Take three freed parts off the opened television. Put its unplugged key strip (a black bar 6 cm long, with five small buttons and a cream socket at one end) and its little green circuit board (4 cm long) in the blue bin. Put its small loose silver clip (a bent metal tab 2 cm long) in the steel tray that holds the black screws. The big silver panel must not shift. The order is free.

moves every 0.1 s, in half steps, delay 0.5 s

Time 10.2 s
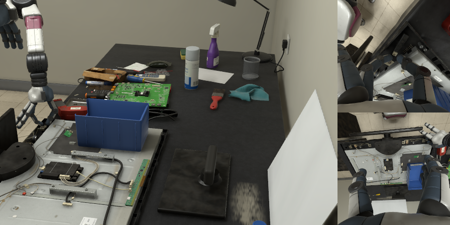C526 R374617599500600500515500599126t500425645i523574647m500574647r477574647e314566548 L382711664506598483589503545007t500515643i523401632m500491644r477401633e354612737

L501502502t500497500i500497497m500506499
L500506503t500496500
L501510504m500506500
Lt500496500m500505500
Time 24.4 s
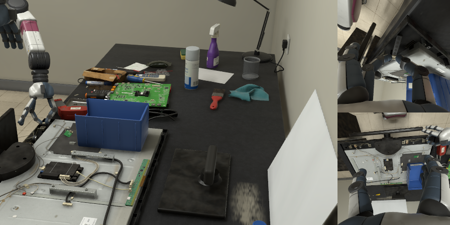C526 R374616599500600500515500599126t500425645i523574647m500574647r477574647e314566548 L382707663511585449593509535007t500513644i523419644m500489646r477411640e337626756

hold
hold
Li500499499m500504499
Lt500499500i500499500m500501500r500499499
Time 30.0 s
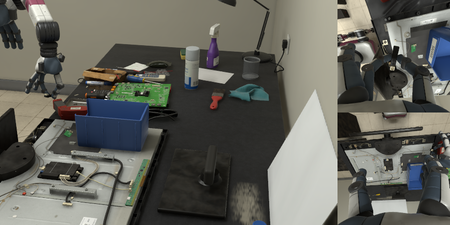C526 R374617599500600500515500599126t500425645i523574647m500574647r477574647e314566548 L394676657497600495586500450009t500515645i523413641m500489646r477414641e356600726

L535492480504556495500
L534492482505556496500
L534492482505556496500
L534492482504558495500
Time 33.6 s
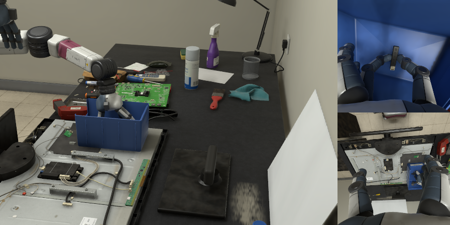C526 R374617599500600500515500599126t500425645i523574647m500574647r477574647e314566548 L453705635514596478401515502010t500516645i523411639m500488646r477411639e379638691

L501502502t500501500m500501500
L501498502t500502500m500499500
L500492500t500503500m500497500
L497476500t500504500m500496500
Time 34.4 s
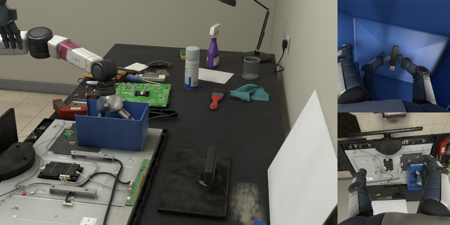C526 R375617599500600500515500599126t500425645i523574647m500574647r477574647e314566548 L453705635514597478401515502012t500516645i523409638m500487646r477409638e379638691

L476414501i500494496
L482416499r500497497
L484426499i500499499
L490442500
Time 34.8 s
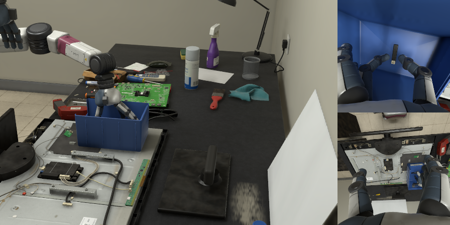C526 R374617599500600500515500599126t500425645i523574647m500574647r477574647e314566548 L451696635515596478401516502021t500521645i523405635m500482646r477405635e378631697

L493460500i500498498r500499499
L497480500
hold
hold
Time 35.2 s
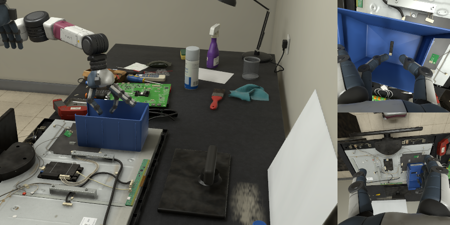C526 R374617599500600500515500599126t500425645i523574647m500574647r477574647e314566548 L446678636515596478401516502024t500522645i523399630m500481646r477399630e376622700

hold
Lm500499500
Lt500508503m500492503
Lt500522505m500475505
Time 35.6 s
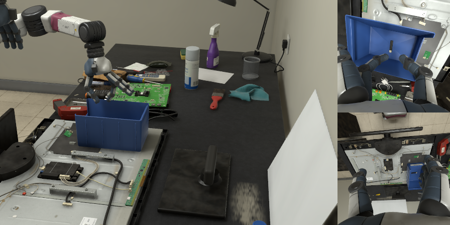C526 R374617599500600500515500599126t500425645i523574647m500574647r477574647e314566548 L444671636515596478401516502024t500522645i523399631m500481646r477398629e375619700

Lt500543503m500461503
Lt500544499m500458498
Lt500536495m500468495
Lt500520495
hold
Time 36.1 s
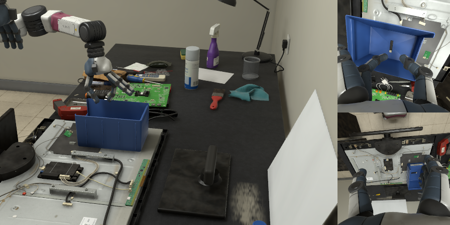C526 R374617599500600500515500599126t500425645i523574647m500574647r477574647e314566548 L444671636515596478401515502040t500528647i523399631m500471649r477398629e375619700

hold
L490500503501486502500t500498499i500498498m500504500
L480500503502472503500t500490499m500512500
L470500503502462506500t500489499m500512500
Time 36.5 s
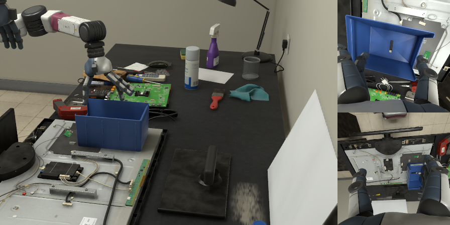C526 R374617599500600500515500599126t500425645i523574647m500574647r477574647e314566548 L444671636515596478401515502125t500571647i523399631m500429647r477398629e375619700

L462500504505454509500t500490499m500511499
L458498504505448509500t500492500m500511500
L455498504505444509500t500493500m500511500
L454500505503444510500t500494500m500512500
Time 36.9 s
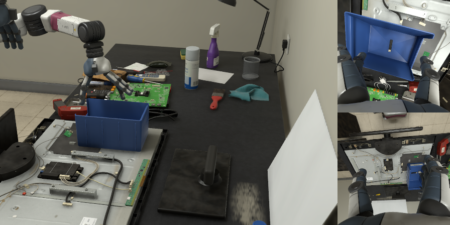C526 R374617599500600500515500599126t500425645i523574647m500574647r477574647e314566548 L442671636516597480401515492120t500570646i523399631m500432647r477398629e374618701

L455500504504444512500t500494500m500512497
L454500505506444511500t500493500m500512492
L454500505506446511500t500492499m500513485
L455504507506446511500t500491499m500510487
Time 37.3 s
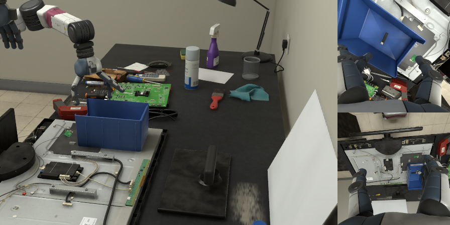C526 R374617599500600500515500599126t500425645i523574647m500574647r477574647e314566548 L434671637516598489411510456095t500559645i523400631m500447647r477398629e372613704

L459512506503444510500t500490495m500503493
L459532506505446509500t500490492m500502497
L459554506505450509500t500490490
L466578506505458509500t500489488m500499500
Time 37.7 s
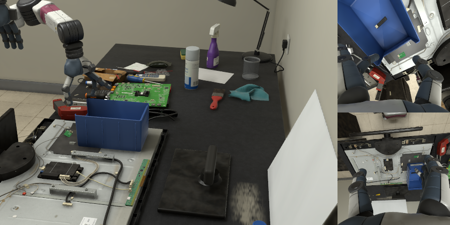C526 R374617599500600500515500599126t500425645i523574647m500574647r477574647e314566548 L423671639511599498435506424071t500552645i523400631m500464639r477398629e370609705

L476596505503468508500t500491497i500499499m500507498r500501501
L487598503501482504500t500503502i500498498m500501500r500499500
L493588498t500501499
L498568497t500499495
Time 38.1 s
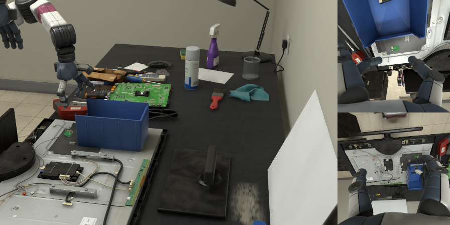C526 R374617599500600500515500599126t500425645i523574647m500574647r477574647e314566548 L414677640504600504469505405053t500539638i523400631m500469631r477398629e370608705

L498548497t500497498i500498498m500506498r500502501
L500524497t500501499i500497497m500499500r500499499
L500508500t500499498i500496496r500497497
Lt500499498i500496496r500497498
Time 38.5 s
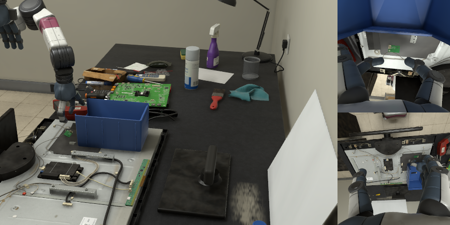C526 R374617599500600500515500599126t500425645i523574647m500574647r477574647e314566548 L411697641500600506484506401047t500535634i523400632m500471630r477397629e373616704

Lr500497497
Lr500498498
hold
L500500500
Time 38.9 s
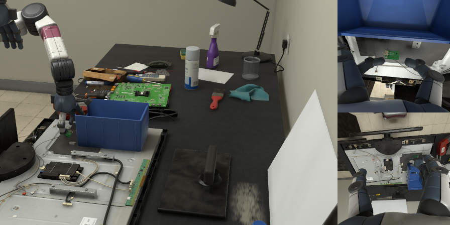C526 R374617599500600500515500599126t500425645i523574647m500574647r477574647e314566548 L411704640500600506484506401044t500533630i523401632m500471630r477400631e374619703

L500504503
L501508504
L499510506
L499510506
L499510506
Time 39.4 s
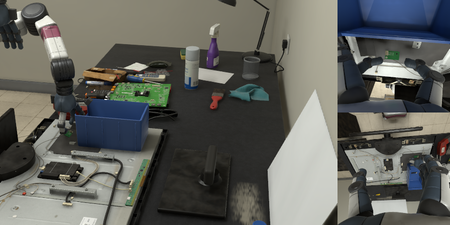C526 R374617599500600500515500599126t500425645i523574647m500574647r477574647e314566548 L411704640500600506484506401045t500532629i523401632m500470630r477397629e374619703

L499510506
L499510506
L501510504
L500512503
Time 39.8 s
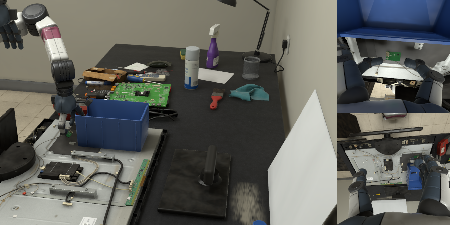C526 R374617599500600500515500599126t500425645i523574647m500574647r477574647e314566548 L411706641500600506484506401045t500532629i523401632m500470630r477397629e374619704

L500512500
L500510500
L500510500
L500510500
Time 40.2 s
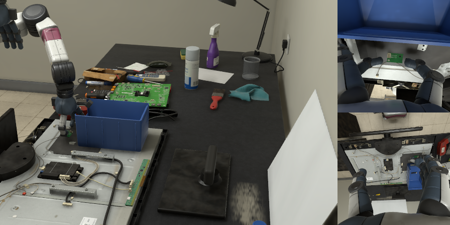C526 R374617599500600500515500599126t500425645i523574647m500574647r477574647e314566548 L411708642500600506484506401045t500532629i523401632m500470630r477397629e374620704

L500512500
L501512502
L500500500
hold
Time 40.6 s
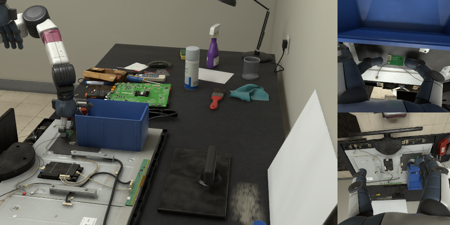C526 R374617599500600500515500599126t500425645i523574647m500574647r477574647e314566548 L410710643500600506484506401045t500532629i523401632m500470630r477397629e375622704

Lt500501501
hold
hold
hold
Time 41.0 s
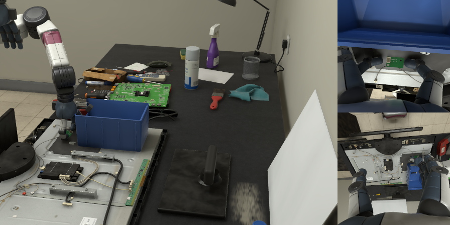C526 R374617599500600500515500599126t500425645i523574647m500574647r477574647e314566548 L410711643500600505484505401045t500532628i523401632m500470630r477397629e375622704

Lt500497500i500497497m500502500
Lt500493500m500505500
hold
Lm500505500
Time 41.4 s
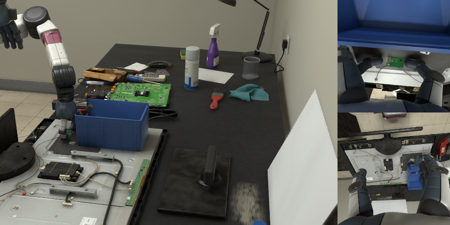C526 R374617599500600500515500599126t500425645i523574647m500574647r477574647e314566548 L410711643500600506484505401045t500532629i523401632m500470630r477397629e375622704

Lt500497500i500496496m500505500
Lt500502500m500501500
Lt500500499i500497497m500503499r500502502
L500502500t500499499i500501500m500505498r500506505
L500502500t500498499i500503502m500504498
L500502500t500497499i500503502m500505499r500506505
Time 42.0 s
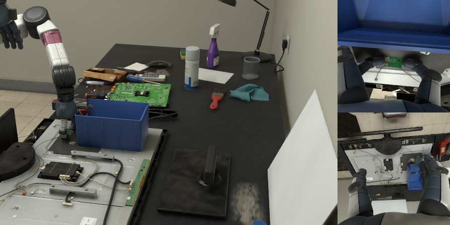C526 R374617599500600500515500599126t500425645i523574647m500574647r477574647e314566548 L410711643500600506484506401035t500526629i523402633m500475631r477397629e375622704

Li500501501r500506505
Li500501500r500506505
L500504500t500496499i500501500
Li500501501
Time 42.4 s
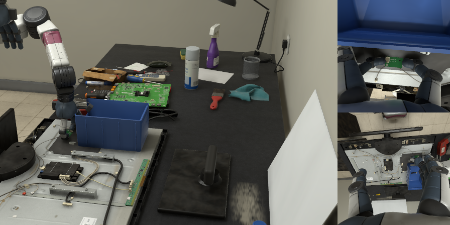C526 R374617599500600500515500599126t500425645i523574647m500574647r477574647e314566548 L411711643500600506484506401033t500527629i523405635m500476630r477401632e375622704

Lt500497499i500506504
hold
Li500503502
L500500500i500504502
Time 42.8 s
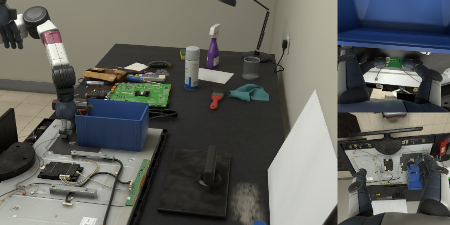C526 R374617599500600500515500599126t500425645i523574647m500574647r477574647e314566548 L411711643500600506484506401033t500527629i523408638m500476630r477407637e375622704

L500496500
L500490500
L500484500t500496499i500506504m500505498
L500480500
L500474500
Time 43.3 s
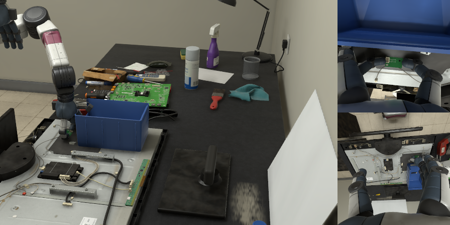C526 R374617599500600500515500599126t500425645i523574647m500574647r477574647e314566548 L411711643500600506484506401033t500527629i523409638m500476630r477408638e375622704

L499462498
L502442499500504500500
L506424501499510498500
L507410500498520497500
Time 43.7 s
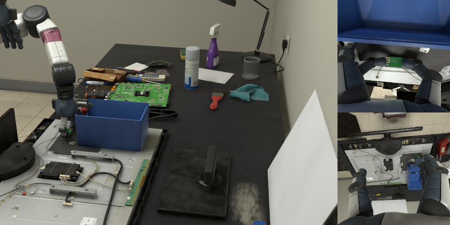C526 R374616599500600500515500599126t500425645i523574647m500574647r477574647e314566548 L410708643500600506484506401032t500527629i523414641m500477630r477409639e374621704

L509402498498528497500
L518406494498536497500
L531418491496542495500
L541442491494548495500
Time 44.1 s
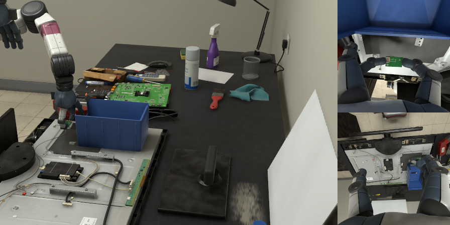C526 R374617599500600500515500599126t500425645i523574647m500574647r477574647e314566548 L411696643501600505481505402032t500527629i523416643m500477630r477409639e372615706

L542468493494552495500
L544486491494556492500
L549492488494556492500
L550494487494556492500
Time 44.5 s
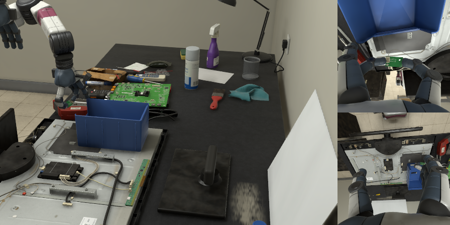C526 R374616599500600500515500599126t500425645i523574647m500574647r477574647e314566548 L415676642505600502456504410032t500527629i523416643m500477630r477409639e369608707

L550496489494556492500
L550498489493556490500
L550502489491556492500
L548510491494556492500
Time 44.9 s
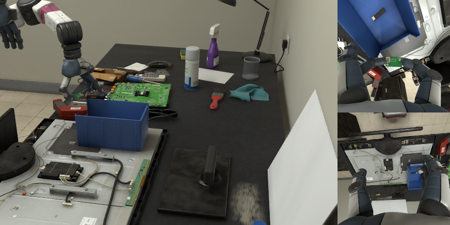C526 R374617599500600500515500599126t500425645i523574647m500574647r477574647e314566548 L425671639509599494425503434032t500527629i523416643m500477630r477409639e371611706

L545516493494556492500
L540536492495544494500
L535562493496524495500
L526586495498510497500
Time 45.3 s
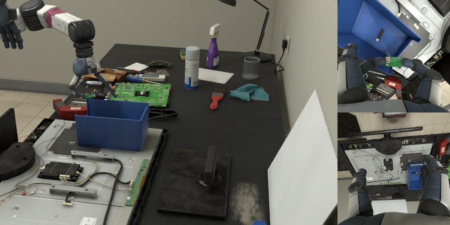C526 R374617599500600500515500599126t500425645i523574647m500574647r477574647e314566548 L436671637510598485405505471032t500527629i523416643m500477630r477409639e374616702

L513598500
L504594502i500499499m500504499
L500578503
L498560501
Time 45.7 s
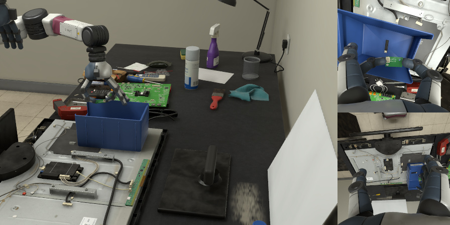C526 R374617599500600500515500599126t500425645i523574647m500574647r477574647e314566548 L444679635507597478400508501032t500527629i523416643m500477630r477409639e377624696

L498544501t500496498i500502501
L500532500
L500526500
L502522499
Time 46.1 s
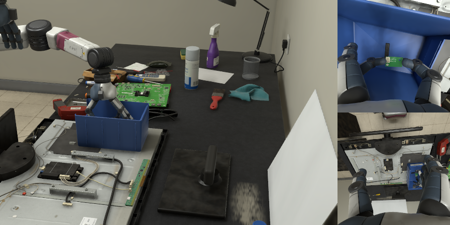C526 R374617599500600500515500599126t500425645i523574647m500574647r477574647e314566548 L446698635508597478400508502032t500527629i523415642m500477630r477409639e378634695

L502520499
L500514500
hold
L500500500
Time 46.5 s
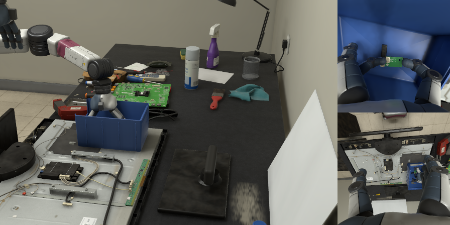C526 R374617599500600500515500599126t500425645i523574647m500574647r477574647e314566548 L446706635508597478400509502032t500526629i523417643m500477630r477409639e379638695

hold
Li500501500m500504499
Lt500498499m500502500
L500498500t500501500i500499500m500499500
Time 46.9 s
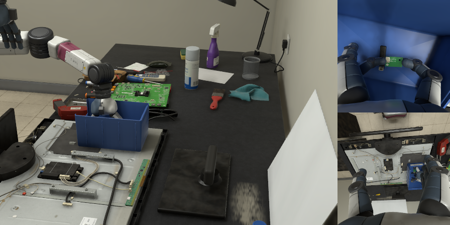C526 R374617599500600500515500599126t500425645i523574647m500574647r477574647e314566548 L446709635508597478400509502032t500526629i523417643m500477630r477409639e379639695

Lt500502500i500499500m500498500
Lt500503500m500497500
L500496500t500505500m500496500
L500492500t500504500i500491494m500496500r500494496
L500478500i500488492m500497500
L498460501t500501500i500487491m500498500
L498434501i500489492r500496497
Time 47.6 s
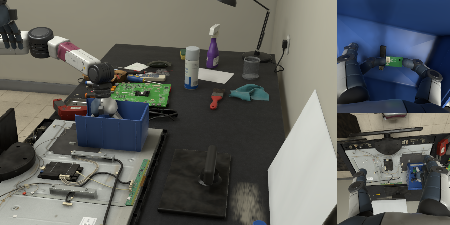C526 R374617599500600500515500599126t500425645i523574647m500574647r477574647e314566548 L446709635508597478400509502034t500527629i523417643m500476630r477409639e379639695

L498414501i500492493r500496497
L497402500i500494495r500496497
L496396498r500496496
L488406497501490502500r500496496
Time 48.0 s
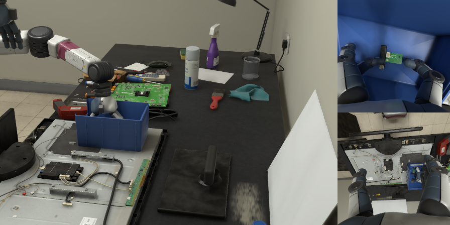C526 R374617599500600500515500599126t500425645i523574647m500574647r477574647e314566548 L446705635508597478400509502042t500531629i523408638m500471630r477406637e379637696

L478426497502476503500
L473452498504458505500r500495495
L476470498505440506500
L476482495505432506500
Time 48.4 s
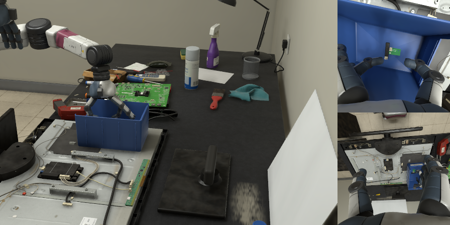C526 R374617599500600500515500599126t500425645i523574647m500574647r477574647e314566548 L446687635508597478400509502043t500532629i523399630m500471630r477402634e377627696

L476488495505430506500
L474490495505430506500
L471490495505430506500
L471492495505430506500
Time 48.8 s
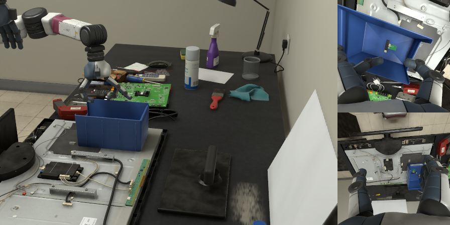C526 R374617599500600500515500599126t500425645i523574647m500574647r477574647e314566548 L441672635511598482402507479043t500532629i523397629m500471630r477403634e375618698

L472498494506430508500
L472500494505430506500
L475502494502430506500
L476502495499430506500e495482484
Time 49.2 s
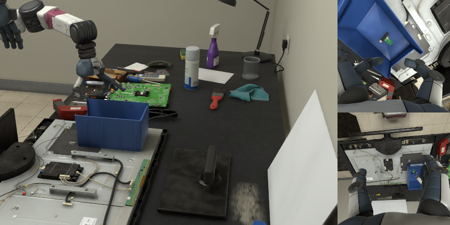C526 R374617599500600500515500599126t500425645i523574647m500574647r477574647e314566548 L436670634514599492426505433043t500532629i523397629m500471630r477402633e374612697

L480504497498430507500
L484504495496430505500
L482506493495430504500
L482508493495430504500
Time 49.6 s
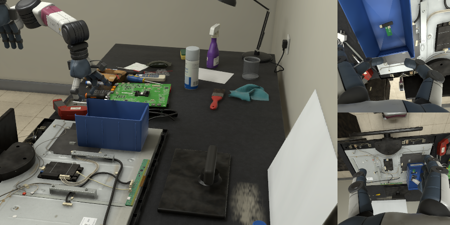C526 R374617599500600500515500599126t500425645i523574647m500574647r477574647e314566548 L430669633511599502469505405043t500532629i523397629m500471630r477402633e373608693

L481506495495430504500
L482506493495430504500
L482506493495430504500
L484508495496430505500
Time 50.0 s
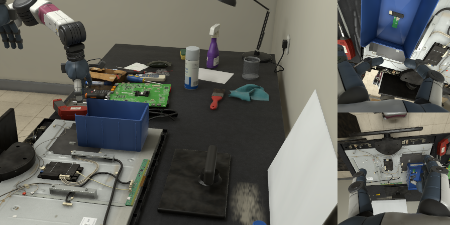C526 R374617599500600500515500599126t500425645i523574647m500574647r477574647e314566548 L425670632505600504520503402043t500532629i523397629m500471630r477402633e372606691

L485510497496430505500
L486510495495430504500
L488510497495430504500
L488512497494430502500
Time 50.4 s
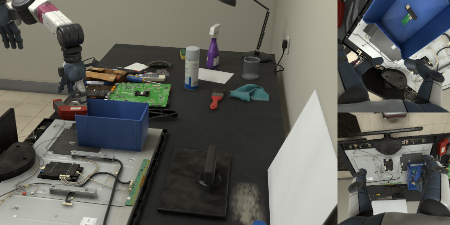C526 R374617599500600500515500599126t500425645i523574647m500574647r477574647e314566548 L421671630501600502567501426043t500532629i523397629m500471630r477402633e371604691

L488516497494430499500
L488518497496430498500
L488518497496430498500e489478499
L489520496495430496500e488476494
